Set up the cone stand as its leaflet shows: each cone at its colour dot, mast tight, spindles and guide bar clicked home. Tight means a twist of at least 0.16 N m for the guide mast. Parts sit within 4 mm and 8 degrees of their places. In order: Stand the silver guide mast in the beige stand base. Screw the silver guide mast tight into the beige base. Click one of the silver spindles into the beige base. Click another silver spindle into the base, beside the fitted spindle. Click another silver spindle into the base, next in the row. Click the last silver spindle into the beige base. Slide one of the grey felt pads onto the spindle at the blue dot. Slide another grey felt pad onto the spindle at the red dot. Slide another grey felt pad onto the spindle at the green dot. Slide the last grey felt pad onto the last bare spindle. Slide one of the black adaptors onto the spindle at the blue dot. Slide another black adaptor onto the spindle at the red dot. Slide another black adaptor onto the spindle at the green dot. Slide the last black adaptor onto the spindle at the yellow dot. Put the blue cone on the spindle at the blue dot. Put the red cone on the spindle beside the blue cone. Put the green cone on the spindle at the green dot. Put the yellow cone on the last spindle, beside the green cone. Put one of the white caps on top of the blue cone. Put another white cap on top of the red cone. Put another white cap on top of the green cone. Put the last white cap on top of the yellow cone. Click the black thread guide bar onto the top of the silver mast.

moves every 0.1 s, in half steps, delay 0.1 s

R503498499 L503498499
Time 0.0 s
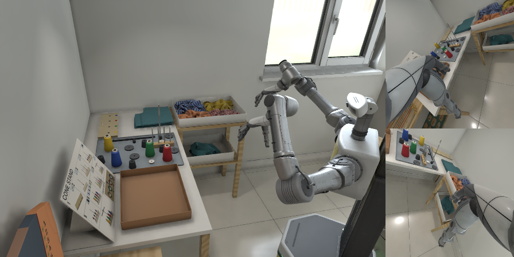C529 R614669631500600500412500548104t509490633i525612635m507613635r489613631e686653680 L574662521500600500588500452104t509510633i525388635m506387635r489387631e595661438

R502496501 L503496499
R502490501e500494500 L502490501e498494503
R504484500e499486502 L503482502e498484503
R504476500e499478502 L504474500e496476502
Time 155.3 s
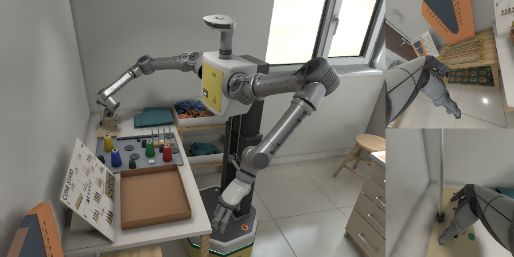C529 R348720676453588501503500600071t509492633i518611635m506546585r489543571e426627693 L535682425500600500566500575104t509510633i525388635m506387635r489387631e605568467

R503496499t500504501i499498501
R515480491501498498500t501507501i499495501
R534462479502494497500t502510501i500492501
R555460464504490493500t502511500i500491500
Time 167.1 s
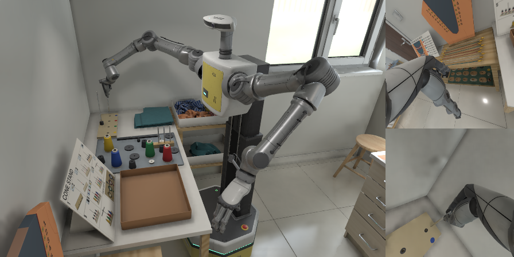C529 R346690712495600507440491579000t517542634i518560635m507549568r488545560e433591706 L534682425500600500566500575104t509510633i525388635m506387635r489387631e605568467

hold
R503498499
hold
R503500499
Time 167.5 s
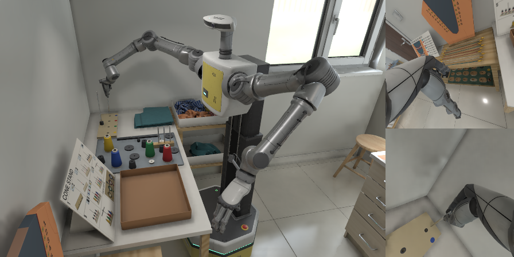C529 R346690712495600507440491579000t517542634i518560635m507549568r488545560e433591706 L534682425500600500566500575104t509510633i525388635m506387635r489387631e605568467

R505510496499500497500
R505520492500500493500
R505524492500500493500
R504526493499500494500e484512481
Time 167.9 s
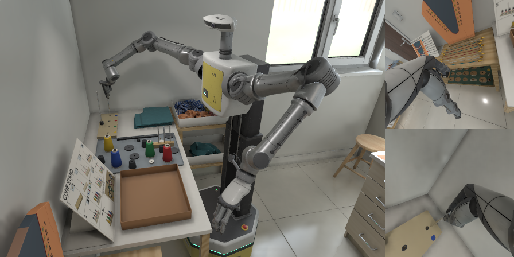C529 R347692711498600507440493579000t517542634i518560635m507549568r488545560e432592705 L535682425500600500566500575104t509510633i525388635m506387635r489387631e605568467

R505524496e486512484
R503520499
R503516499500500500500
R503510499
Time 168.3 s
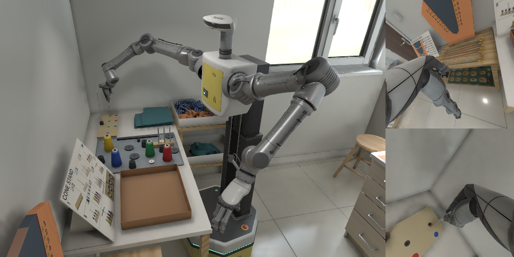C529 R347698710500600506439495579000t517542634i518560635m507549568r488545560e430595702 L534682425500600500566500575104t509510633i525388635m506387635r489387631e604568467

hold
hold
hold
hold
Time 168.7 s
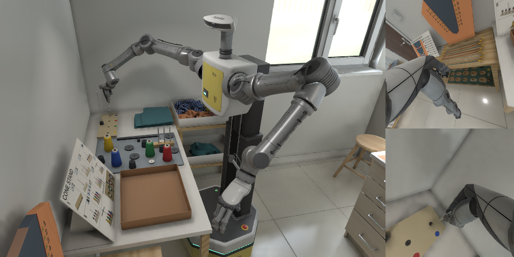C529 R348699710500600506440495579000t517542634i518560635m507549568r488545560e430595702 L535682425500600500566500575104t509510633i525388635m506387635r489387631e604568467

R506484499501500503500
R510466492500500504500
R513460487500500507500
R517466485502500508500
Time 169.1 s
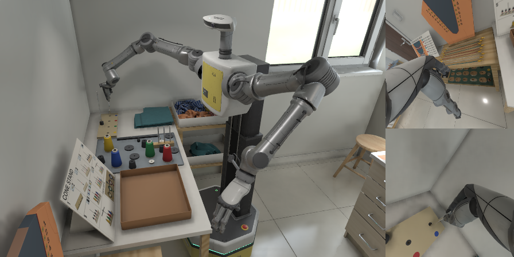C529 R348695708498600506440494579000t517542634i518560635m507549568r488545560e431593703 L534682425500600500566500575104t509510633i525388635m506387635r489387631e604568467

R511480490
hold
hold
R502498501
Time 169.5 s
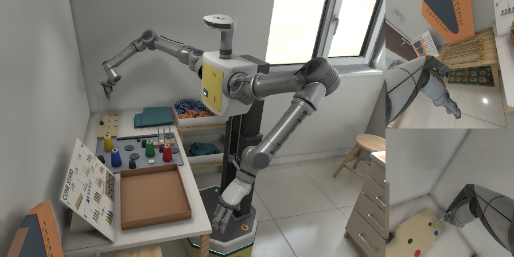C529 R350691707495600507440491579000t517542634i518560635m507549568r488545560e433589705 L535682425500600500566500575104t509510633i525388635m506387635r489387631e604568467

hold
hold
hold
hold
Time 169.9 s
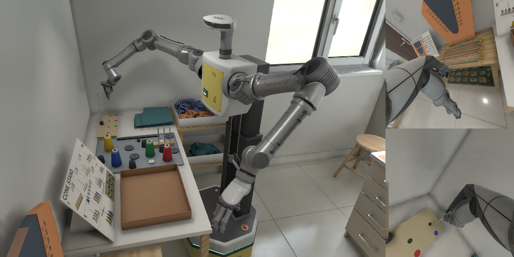C529 R350691707495600507440491579000t517542634i518560635m507549568r488545560e433589705 L535682425500600500566500575104t509510633i525388635m506387635r489387631e604568467

R500500493
R501500487
R502498489
hold
